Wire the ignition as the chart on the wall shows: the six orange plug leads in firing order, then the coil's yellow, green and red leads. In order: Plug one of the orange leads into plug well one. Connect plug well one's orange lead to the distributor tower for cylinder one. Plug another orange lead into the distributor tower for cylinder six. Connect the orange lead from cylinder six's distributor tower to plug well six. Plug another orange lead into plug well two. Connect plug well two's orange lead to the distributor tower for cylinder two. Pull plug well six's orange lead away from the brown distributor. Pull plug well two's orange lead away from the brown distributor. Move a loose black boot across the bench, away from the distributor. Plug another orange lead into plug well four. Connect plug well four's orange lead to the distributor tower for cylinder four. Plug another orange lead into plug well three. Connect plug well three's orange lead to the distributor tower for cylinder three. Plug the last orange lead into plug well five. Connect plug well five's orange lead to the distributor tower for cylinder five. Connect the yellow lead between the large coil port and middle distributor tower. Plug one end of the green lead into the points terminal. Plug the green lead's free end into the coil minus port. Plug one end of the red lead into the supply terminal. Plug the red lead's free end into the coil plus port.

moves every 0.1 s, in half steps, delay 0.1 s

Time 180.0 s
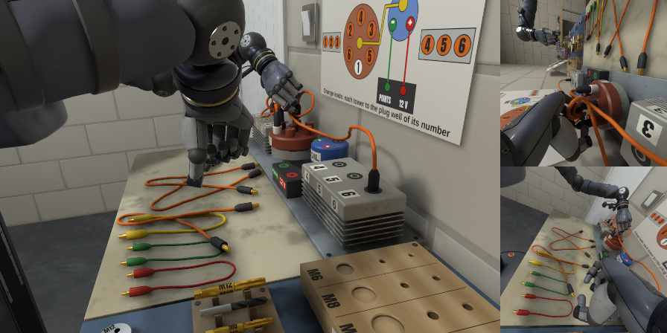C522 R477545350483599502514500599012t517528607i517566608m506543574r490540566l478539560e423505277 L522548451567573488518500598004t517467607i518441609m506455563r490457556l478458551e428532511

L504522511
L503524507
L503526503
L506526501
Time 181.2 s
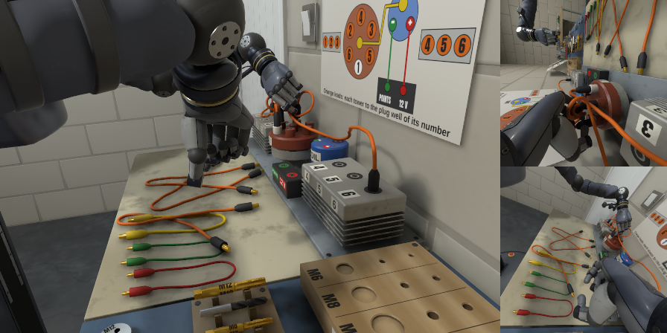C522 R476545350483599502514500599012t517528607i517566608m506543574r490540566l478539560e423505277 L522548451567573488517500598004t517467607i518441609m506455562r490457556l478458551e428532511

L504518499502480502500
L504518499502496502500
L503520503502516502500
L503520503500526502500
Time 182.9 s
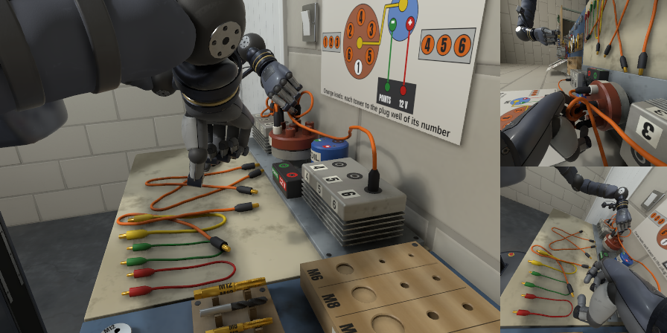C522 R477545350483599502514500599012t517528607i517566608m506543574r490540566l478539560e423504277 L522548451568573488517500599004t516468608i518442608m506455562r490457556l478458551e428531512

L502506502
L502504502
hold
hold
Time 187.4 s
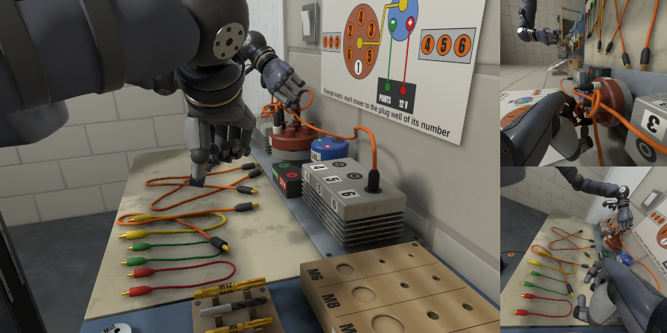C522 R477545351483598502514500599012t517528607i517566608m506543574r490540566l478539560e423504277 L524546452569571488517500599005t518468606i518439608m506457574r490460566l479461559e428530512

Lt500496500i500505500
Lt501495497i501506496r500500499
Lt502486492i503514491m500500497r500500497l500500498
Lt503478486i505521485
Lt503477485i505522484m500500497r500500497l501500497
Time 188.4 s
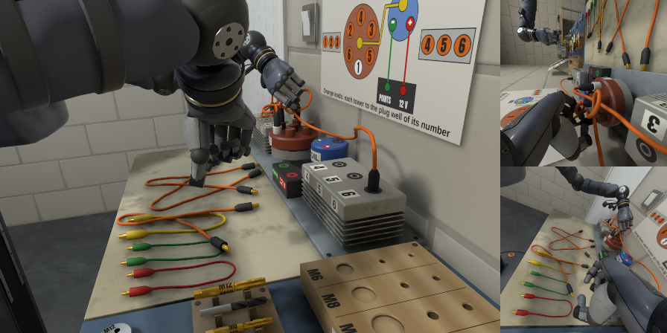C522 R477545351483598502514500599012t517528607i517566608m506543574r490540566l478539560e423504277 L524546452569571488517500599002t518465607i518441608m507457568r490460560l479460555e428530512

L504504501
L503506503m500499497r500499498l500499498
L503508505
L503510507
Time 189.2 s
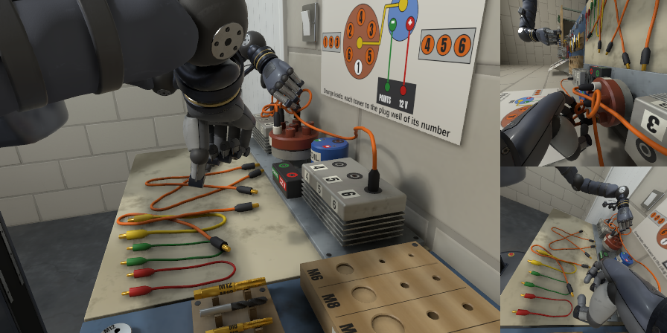C522 R477545350483599502514500599012t517528607i517566608m506543574r490540566l478539560e423504277 L523546452570570488517500599003t517465607i518440608m507455563r490458556l478458551e428531512

L505518503
L507520506
L505522507
L504524509
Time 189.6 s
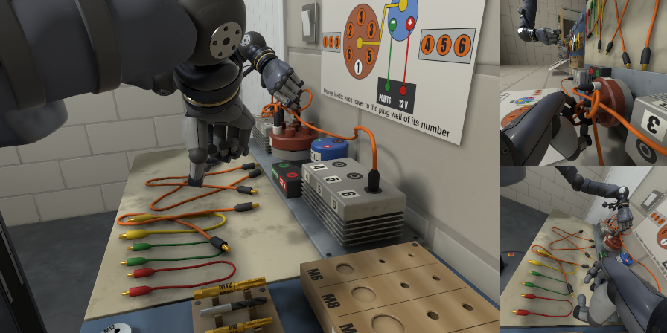C522 R477545350483599502514500599012t517528607i517566608m506543574r490540566l478539560e423504277 L524546451570570487517501598003t517465607i518440608m507455563r490457556l478458551e428531512

L503524507
L501526506
L503528505
L505528505
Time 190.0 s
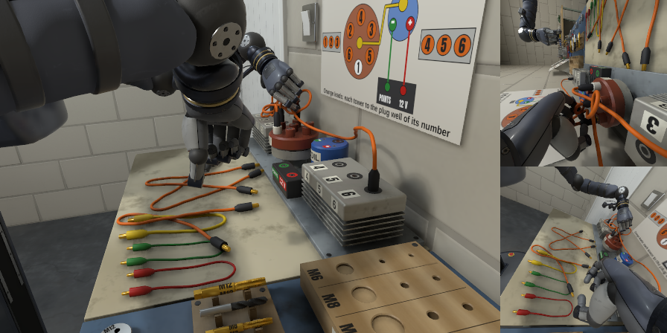C522 R477545350483599502514500599012t517528607i517566608m506543574r490540566l478539560e423504277 L523546451570570487517501599003t517465606i518440608m507455563r490457556l478458551e428531512

hold
hold
L509528506
L510530508
L508530510
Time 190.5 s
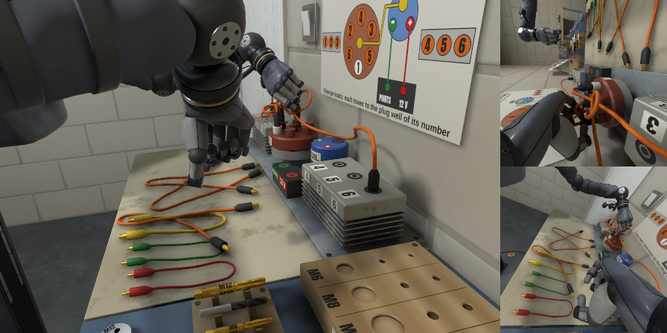C522 R476545350483599502514500599012t517528607i517566608m506543574r490540566l478539560e423504277 L524546451570570487517501598003t517465606i518440608m507455563r490457556l478458551e428531512

L506530511
L502530511
L500530508
L503528505
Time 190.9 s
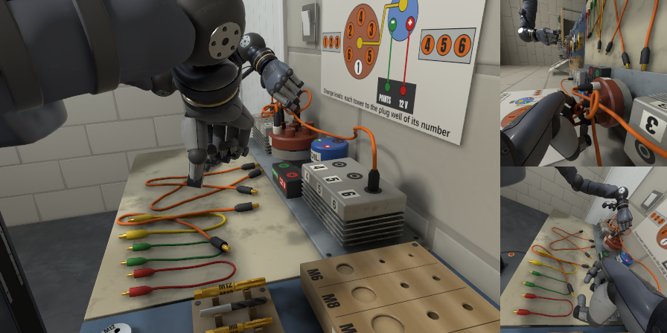C522 R477545350483599503514500599012t517528607i517566608m506543574r490540566l478539560e423504277 L523547452570570487517501598003t517465607i518440608m507455563r490457556l478458551e428532512

L505526503
L509526504
L511526506
L510526510
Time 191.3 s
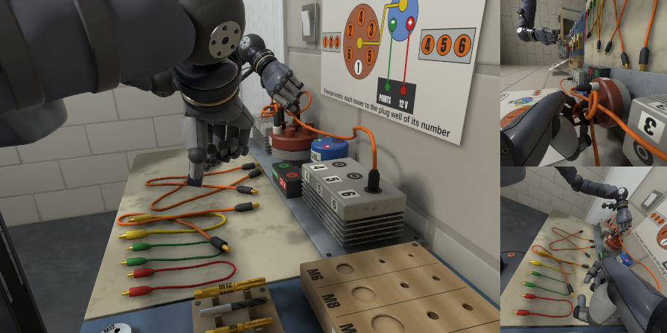C522 R476545350483599502514500599012t517528607i517566608m506543574r490540566l478539560e423504277 L523547451570570487517501598003t517465606i518440608m507455563r490457556l478458551e428532512

L508526512
L504528511
L502528509
hold
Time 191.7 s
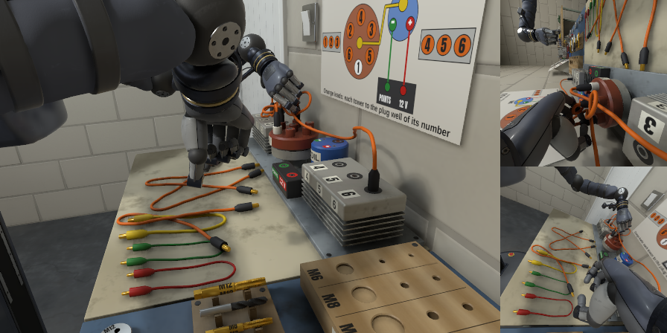C522 R477545350483599503514500599012t517528607i517566608m506543574r490540566l478539560e423504277 L523547451570570487517501598003t517465606i518440608m507455563r490457556l478458551e427532512

L507528508
hold
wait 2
L505522505
L503516503
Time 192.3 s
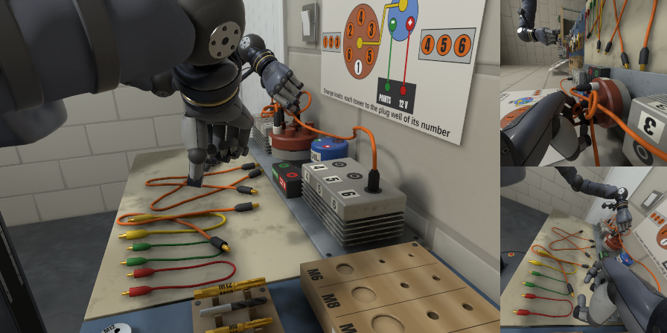C522 R476545350483599502514500599012t517528607i517566608m506543574r490540566l478539560e423504277 L523547451570570487517501598003t517465606i518440608m507455563r490457556l478458551e428532512

L502510502
L500504500
hold
hold
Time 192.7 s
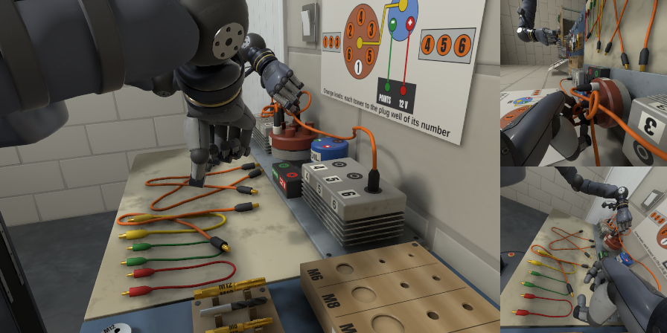C522 R477545351483598502514500599012t517528607i517566608m506543574r490540566l478539560e423504277 L523547451569571488517500599003t517465607i518441608m507455563r490457556l478458551e428531512

hold
Lt504479486i505521486m500501501r500500501
Lt502489493i502511493m500501505r500502503l501501503
Lt501501498i500498498m500499507r500503505l501502507
Lt501507501i499493499m500501509r500502509l500502505
Lt501508502i499492500m500502505
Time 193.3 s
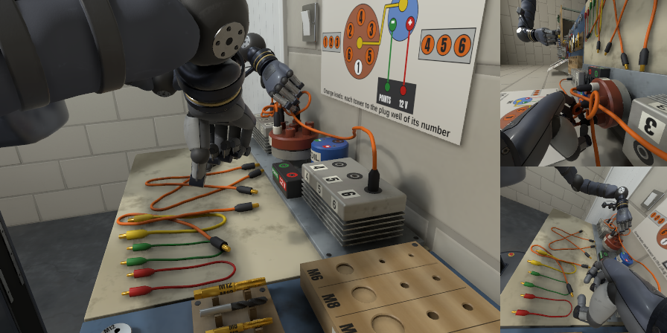C522 R477545351483598502514500599012t517528607i517566608m506543574r490540566l478539560e423504277 L523547451570571488517500599003t517466606i518440608m507455567r490459559l479460554e428531512

Lt500507501i499493501m500501504r500500505l500500502
Lt500502499m499500504r500500503
Lt500499499
Ll501500501
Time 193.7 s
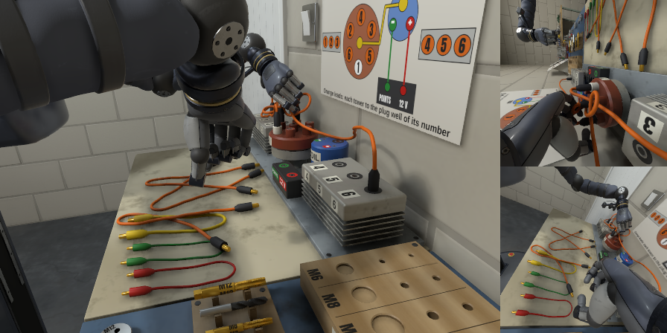C522 R477545351483598502514500599012t517528607i517566608m506543574r490540566l478539560e423504277 L523547452570571488517500599014t517473607i517432608m506457573r490460567l478460558e428531512

Lm500499503
L494496499i500501500
L484482501
L473462502
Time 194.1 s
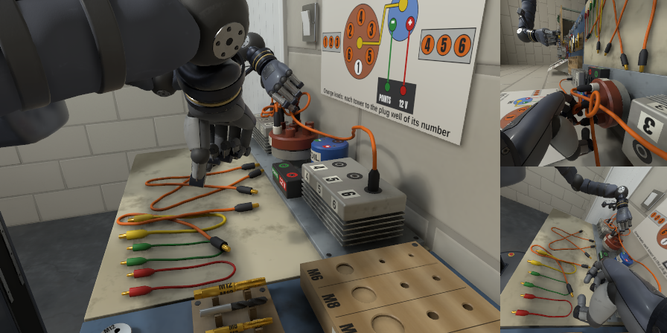C522 R477545351483598502514500599012t517528607i517566608m506543574r490540566l478539560e423504277 L522546452569571488517500599013t518472606i517432608m506457576r490460567l479461559e427531513

L464444505i500502500m500500499r500500499
L455432509m500500498
L448422512i501504499
L457436511e487470530
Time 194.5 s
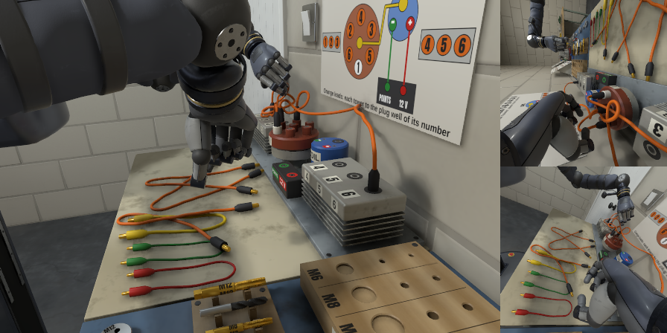C522 R477545350483598502514500599012t517528607i517566608m506543574r490540566l478539560e423504277 L513532453570571488517500599012t518472606i517433608m506457574r490460567l479461559e424527519

L478470506i500501500
L498496500
hold
hold
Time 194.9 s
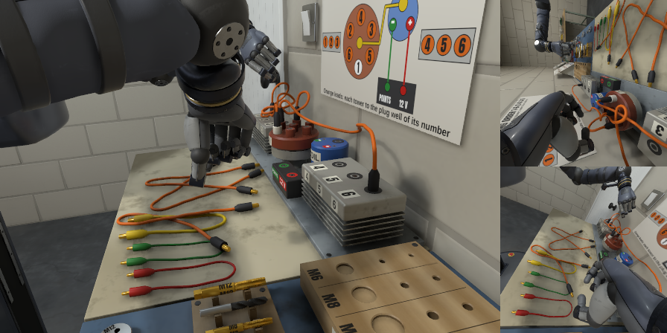C522 R477545351483598502514500599012t517528607i517566608m506543574r490540566l478539560e423505277 L510528454569571488517500599011t518472606i517434608m506457574r490460567l479461559e423524521

L498498500
L493498503500498502500
L466498517503488515500
L434498533504478529500
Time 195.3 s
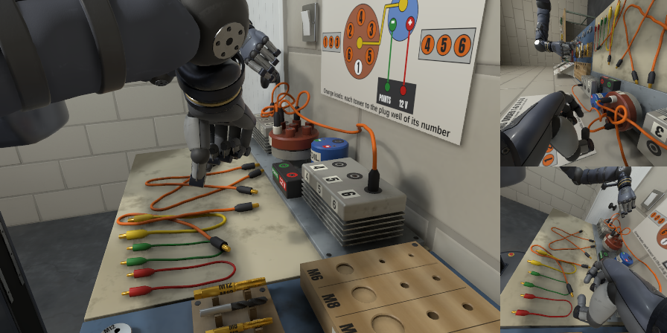C522 R477545351483598502514500599012t517528607i517566608m506543574r490540566l478539560e423504277 L507529455566574491514500599012t518472606i517434608m506457574r490460567l479461559e422523523

L418496540502472537500
L417496542500470539500
L422498541499470541500
L424504541498472540500
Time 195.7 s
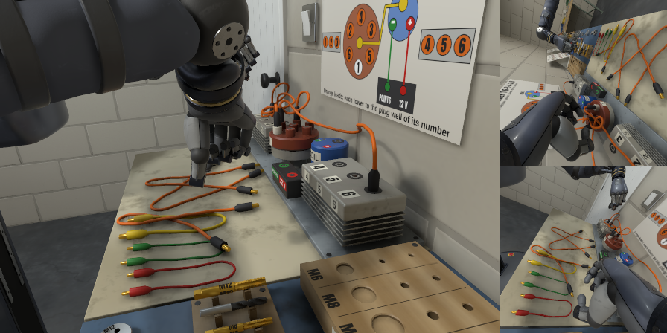C522 R477545351483598502514500599012t517528607i517566608m506543574r490540566l478539560e423504277 L489528465544590504492500600012t518472606i517434608m506457574r490460567l479461559e414519531

L424512541494472538500
L424522541492472537500
L426530541491474535500
L428538542491474535500
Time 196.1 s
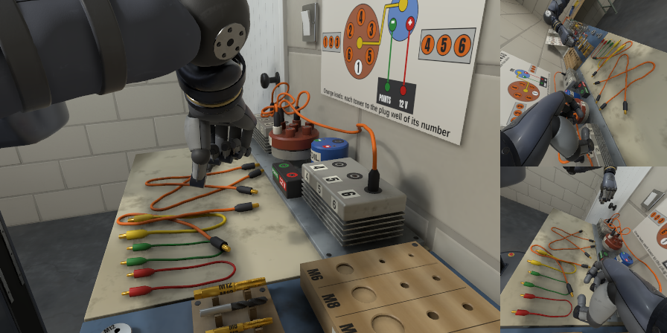C522 R477545351483598502514500599012t517528607i517566608m506543574r490540566l478539560e423504277 L471533474517598505471500596012t518472606i517434608m506457574r490460567l479461559e401517538

L430542542489474534500
L430542542487474532500
L428542542485474532500
L432540539486476528500
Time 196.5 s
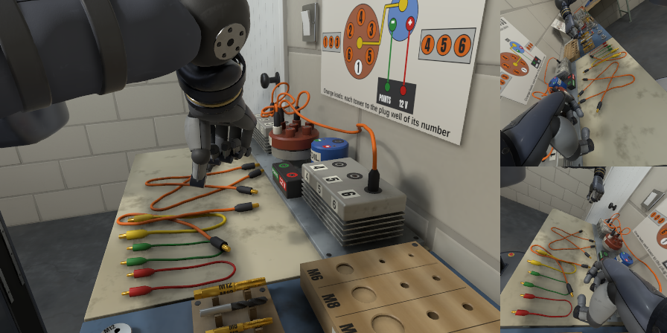C522 R477545351483598502514500599012t517528607i517566608m506543574r490540566l478539560e423504277 L455542482492600496453500588012t518472606i517434608m506457574r490460567l479461559e383514544

L458524526490486518500
hold
hold
hold
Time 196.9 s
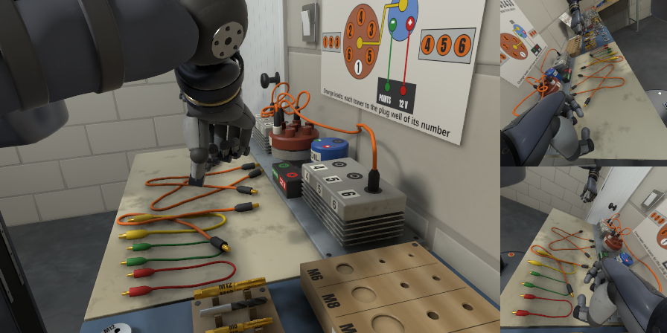C522 R477545351483598502514500599012t517528607i517566608m506543574r490540566l478539560e423504277 L449545486485598491447500585012t518472606i517434608m506457574r490460567l479461559e376511545

hold
hold
L498502502
hold
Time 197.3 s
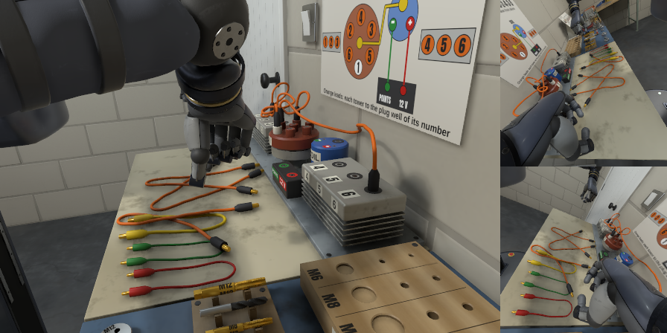C522 R477545351483598502514500599012t517528607i517566608m506543574r490540566l478539560e423504277 L449545486485598491447500585012t518472606i517434608m506457574r490460567l479461559e376511545

hold
hold
R522488533502520502500
R545474567501538504500t500503499i500497499m500500499l501500499
R554468581501544506500t500501500i500499500m500500501l501500500
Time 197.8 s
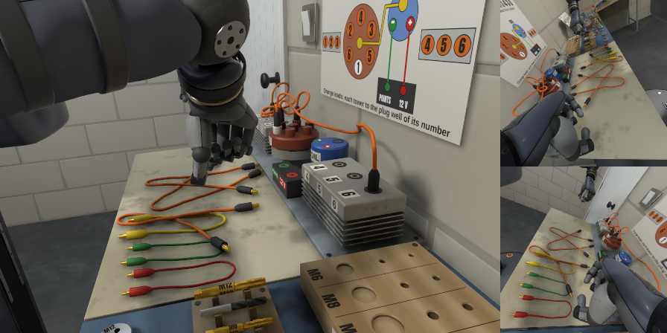C522 R480544355482598505523500597012t517528607i517566608m506543574r490540566l478539560e428510280 L449545485485598491447500585012t518472606i517434608m506457574r490460567l479461559e376511545

R552468581503544507500t500504499i500496499m500500499r500500499l500500499
R550468580503544505500t500499500i500500501m500500501r500500501l500500501
R550470580503544505500t500499500r500500501
R550472580503542503500t500499500i500501500
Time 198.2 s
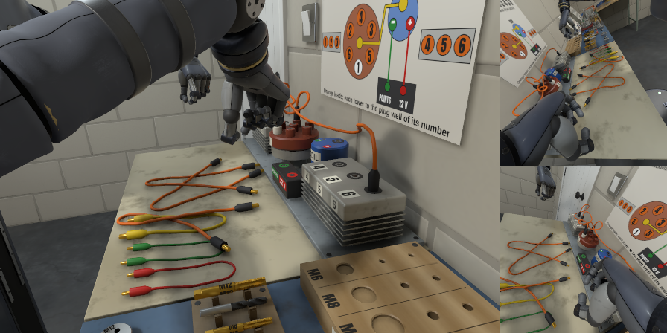C522 R490537371480597511550500587008t517530606i518564608m506543574r490540566l479539559e439516288 L449546486485598491447500585012t518472606i517434608m506457574r490460567l479461559e376511545

R553476579503538503500
R553482579503532503500
R552490581502524500500
R552498583502514500500
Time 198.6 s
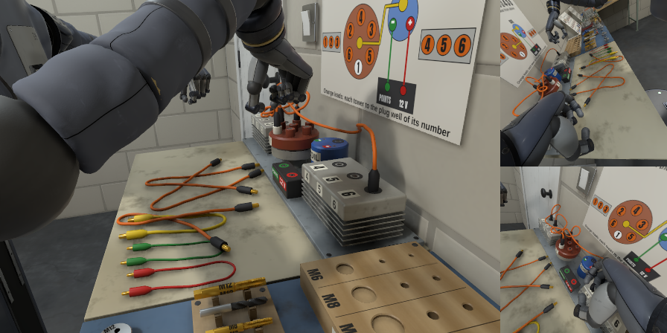C522 R503532391481596520573500568010t517529606i518565608m506543575r490540566l479539560e457520306 L449546486485598491447500585012t518472606i517434608m506457574r490460567l479461559e376511545

R552504585502508500500
R552510585
R552512585e542492581
R552514581
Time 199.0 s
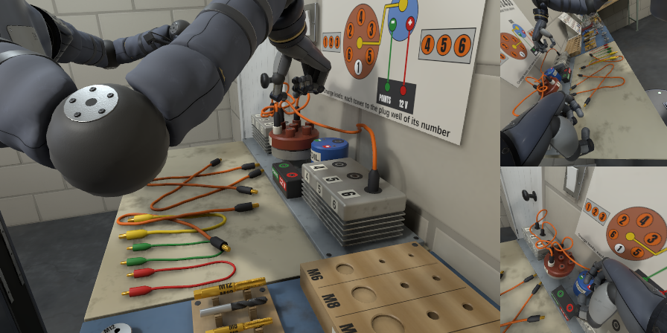C522 R515533409481596521577501564010t517529606i518565608m506543575r490540566l479539560e467520323 L449546486485598491447500585012t518472606i517434608m506457574r490460567l479461559e376511545

R547518576
R540528564501502496500
R532538550503506495500
R520552533503508495500
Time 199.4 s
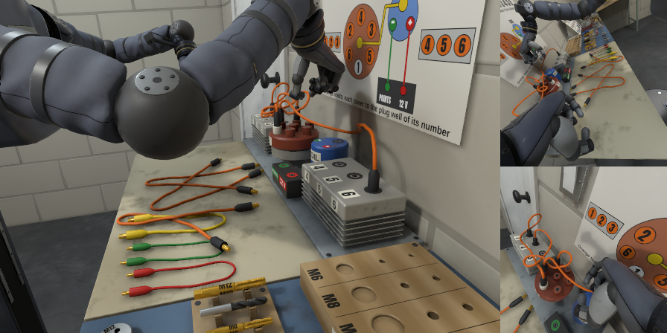C522 R523536424482596521577500564010t517529606i518565608m506543575r490540566l479539560e471519335 L449546486485598491447500585012t518472606i517434608m506457574r490460567l479461559e376511545

R508558518503508497500
R500538508
R500516502502502498500
hold
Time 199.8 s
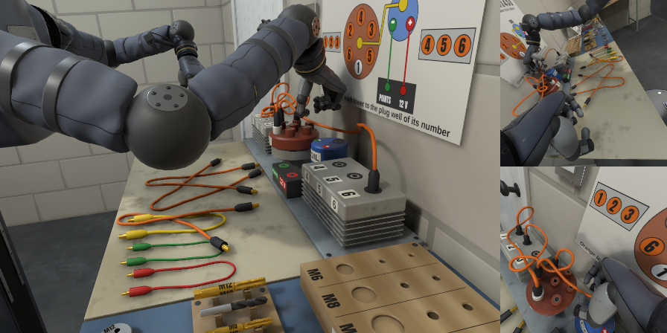C522 R526546429485596524580497560010t517529606i518565608m506543575r490540566l479539560e470524339 L449546486485598491447500585012t518472606i517434608m506457574r490460567l479461559e376511545

hold
R500512502
R499524504
R499530506
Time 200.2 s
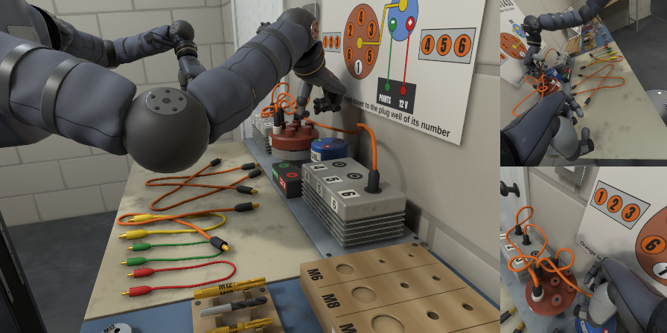C522 R526548429486596525580497559010t517529606i518565608m506543575r490540566l479539560e470526339 L449546486485598491447500585012t518472606i517434608m506457574r490460567l479461559e376511545

R497524503
R498514502
hold
hold
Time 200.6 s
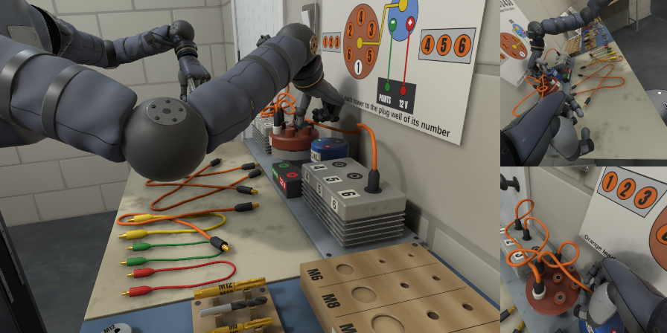C522 R526552430486596525580497559010t517529606i518565608m506543575r490540566l479539560e469528339 L449546486485598491447500585012t518472606i517434608m506457574r490460567l479461559e376511545

Rt500504500i500496500
Rt500505500i500495500
hold
Ri501495500
Ri501495500
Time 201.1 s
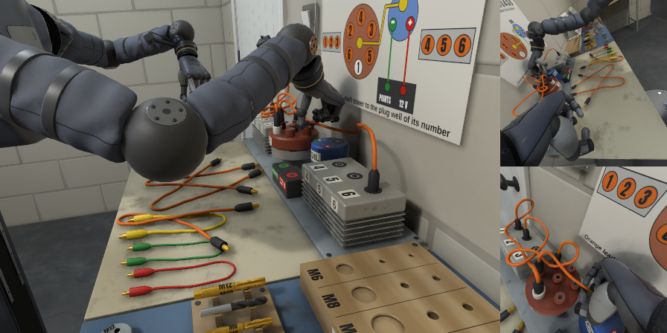C522 R526552430486596525580497559003t517534606i518560608m506543575r490540566l479539560e469528339 L449546486485598491447500585012t518472606i517434608m506457574r490460567l479461559e376511545

Rt500501500i500495500
Rt500502500i500495500
Rt500503500i500495500
Rt500503500i501495499
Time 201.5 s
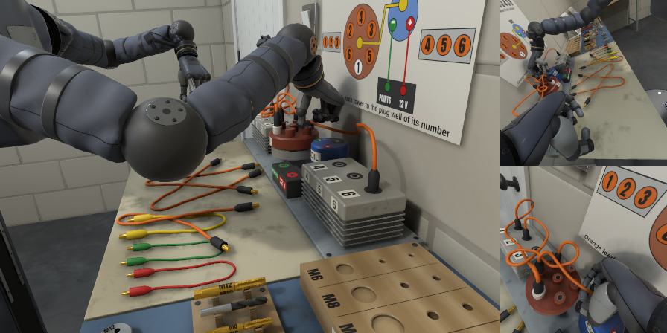C522 R526552430486596525580497559000t517535607i519554609m506543575r490540566l479539560e469528339 L449546486485598491447500585012t518472606i517434608m506457574r490460567l479461559e376511545

Rt500504500i501494499
Rt501504498i501495497m500500499r500500499l500500499
Rt502514492i503486491m500500497r500500497l500500498
Rt503522485i505479483l501500497
Rt504524483i506478481m500500497r500500497
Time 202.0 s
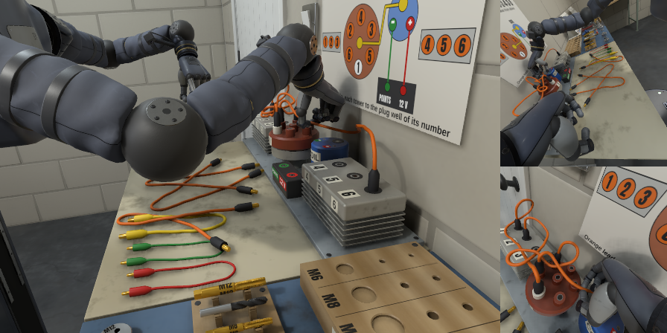C522 R526552430486596525580497559000t517536607i519552608m507543572r490540565l479539559e469528339 L449546486485598491447500585012t518472606i517434608m506457574r490460567l479461559e376511545

Ri505479482m500500497r500500497l501501497
Rt503523485i505479483m500500497r500500497
R495494497500504500500m500500497r500500497l500500498
R489488496500512500500m500500497r500500497l500500498
R481486494500524500500m500500497l500500498
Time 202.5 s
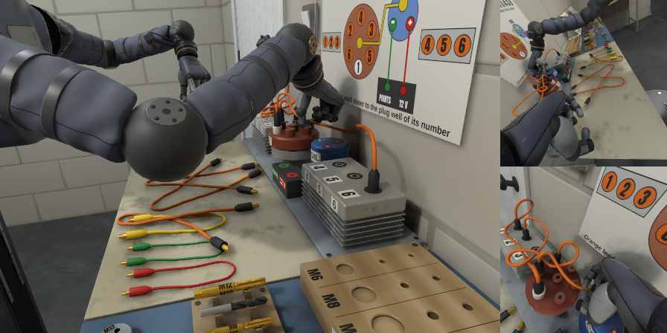C522 R525552430487596525582496557000t518537606i519552607m507543568r490540560l479540555e469528338 L449546486485598491447500585012t518472606i517434608m506457574r490460567l479461559e376511545

R471488492500534500500m500500497r500501497l500501498
R461490490500542500500m500500497l500501498
R456494487500548502500m500501498
R456498487500552502500r499501499l500501499
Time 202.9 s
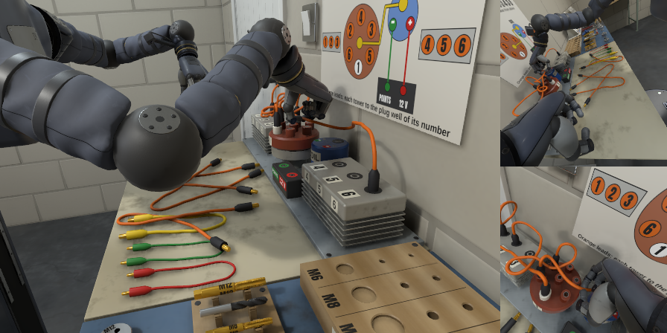C522 R519549427494596528594496533000t518537606i519552608m507544564r490541557l479541552e467530335 L449546486485598491447500585012t518472606i517434608m506457574r490460567l479461559e376511545

R456502487498552500500m500501499e496512509
R454508486498552500500r500501499e497514516
R458508485500548500500r500502499
R473506490500530500500
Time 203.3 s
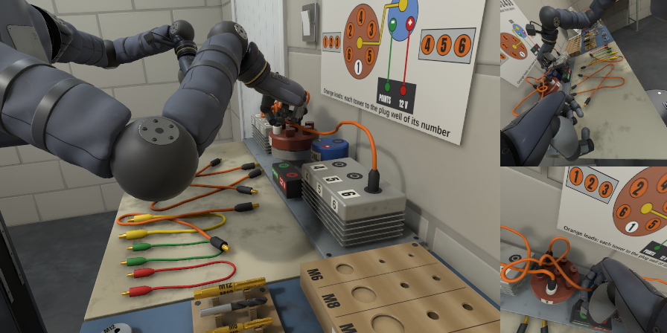C522 R510550424505596528600496494000t517537606i519552608m507545563r490542556l478541551e466534338 L449546486485598491447500585012t518472606i517434608m506457574r490460567l479461559e376511545

hold
hold
hold
R498488500500500502500
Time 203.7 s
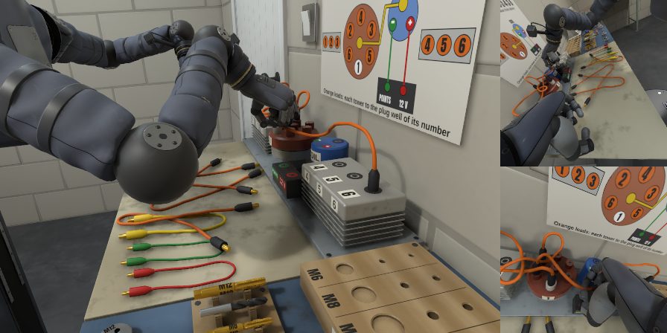C522 R508550424508596528599496486000t517537606i519552607m507545563r490543556l478542551e466534339 L449546486485598491447500585012t518472606i517434608m506457574r490460567l479461559e376511545

R496474501
R489464504
R478460508
R468468507
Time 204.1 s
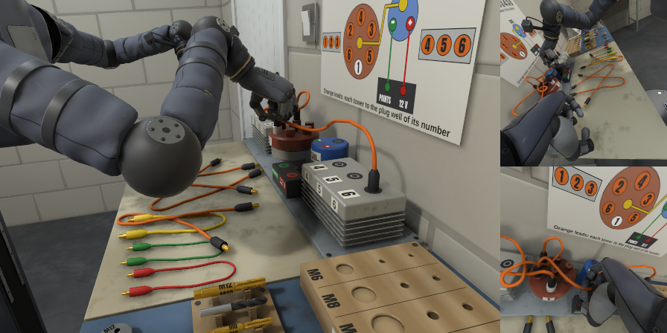C522 R506545424507596528599497485000t517537606i519552608m507545563r490543556l478542551e467532342 L449546486485598491447500585012t518472606i517434608m506457574r490460567l479461559e376511545

R462484506
R462510504
R467530501
R480524498
